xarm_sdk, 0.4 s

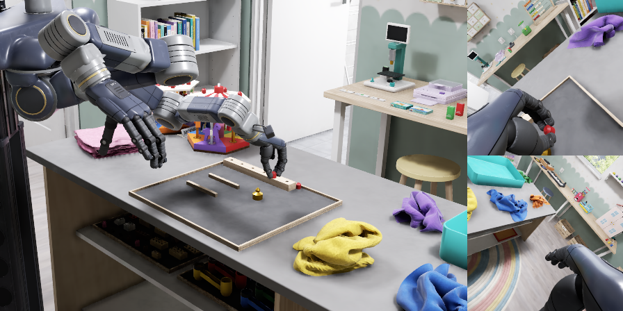R 297 -471 386, 1 0 -100, 94 -34 1, 96, tips 15 -12 123, 21 106 124, 4 106 125, -13 107 122, -28 104 102. L 581 127 116, 7 5 -100, -75 -65 -9, 8, tips 15 -34 124, 24 -57 125, 6 -58 126, -9 -41 60, -21 -41 54. Base. Camera 502 -1612 816, -2 94 -35, 100 3 2
right.set_servo_cartesian([297.4, -470.8, 385.5, 179.2, -0.2, 70.0])
right.set_gripper_position(850)
right.move_thumb(15.0, -12.1, 123.1)
right.move_index(21.1, 105.7, 124.2)
right.move_middle(4.0, 106.3, 125.3)
right.move_ring(-12.5, 106.7, 121.6)
right.move_little(-28.1, 104.4, 102.2)
left.set_servo_cartesian([581.5, 127.4, 115.9, -174.9, -0.5, -49.3])
left.set_gripper_position(74)
left.move_thumb(15.4, -34.5, 124.4)
left.move_index(23.8, -57.3, 124.9)
left.move_middle(6.2, -58.3, 126.0)
left.move_ring(-9.5, -40.8, 60.0)
left.move_little(-21.0, -40.5, 54.2)
base.move(0.0, 0.0, 0.0)

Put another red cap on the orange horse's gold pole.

right.set_servo_cartesian([297.4, -470.4, 385.6, 179.2, -0.1, 70.0])
right.move_thumb(14.9, -12.0, 123.1)
left.set_servo_cartesian([537.2, 218.1, 141.6, -175.1, -0.3, -49.3])
left.set_gripper_position(0)
left.move_thumb(15.4, -42.9, 122.4)
left.move_index(23.1, -55.2, 124.2)
left.move_middle(5.9, -52.8, 123.8)
left.move_ring(-10.0, -41.4, 58.6)
left.move_little(-21.1, -40.7, 51.9)
